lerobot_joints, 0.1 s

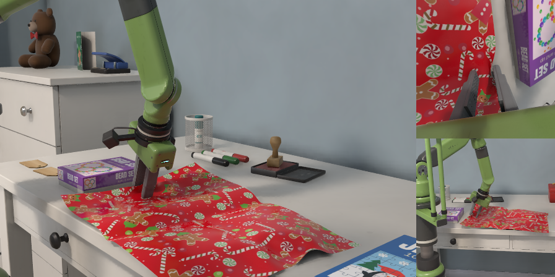R joints -1 58 107 25 40 -83, 335 83 10, -24 32 -92, -60 69 40, 28. Camera 549 -886 306, -8 98 -19, 100 8 0
{"j1.pos": -1.1, "j2.pos": 58.4, "j3.pos": 106.8, "j4.pos": 25.4, "j5.pos": 39.6, "j6.pos": -82.8, "grip.pos": 27}

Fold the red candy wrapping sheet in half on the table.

{"j1.pos": -5.7, "j2.pos": 56.1, "j3.pos": 113.4, "j4.pos": 30.5, "j5.pos": 22.9, "j6.pos": -76.2, "grip.pos": 17}
